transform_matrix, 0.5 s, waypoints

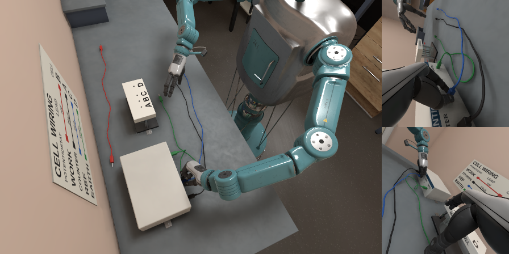R 526 -12 1004, 24 24 -94, 66 67 34, 96, tips 15 -12 123, 21 106 124, 4 106 125. L 621 359 929, 49 3 -87, -6 100 0, 0, tips 15 -37 124, 16 -58 125, 7 -45 63. Base. Camera 725 553 1711, -24 -44 -87, -92 38 6
right matrix: -0.708 0.663 0.244 0.526 0.706 0.665 0.242 -0.012 -0.002 0.343 -0.939 1.004; gripper: 0.096; thumb: 0.015 -0.012 0.123; index: 0.021 0.106 0.124; middle: 0.004 0.106 0.125
left matrix: -0.871 -0.065 0.486 0.621 -0.058 0.998 0.030 0.359 -0.487 -0.002 -0.873 0.929; gripper: 0.000; thumb: 0.015 -0.037 0.124; index: 0.016 -0.058 0.125; middle: 0.007 -0.045 0.063
base: 0.000 0.000 0.000

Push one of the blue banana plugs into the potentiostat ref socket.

right matrix: -0.708 0.663 0.244 0.526 0.707 0.665 0.242 -0.011 -0.002 0.343 -0.939 1.003
left matrix: -0.871 -0.067 0.487 0.621 -0.059 0.998 0.030 0.359 -0.488 -0.002 -0.873 0.929; gripper: 0.009; thumb: 0.015 -0.028 0.124; index: 0.015 -0.065 0.126; middle: 0.007 -0.045 0.065
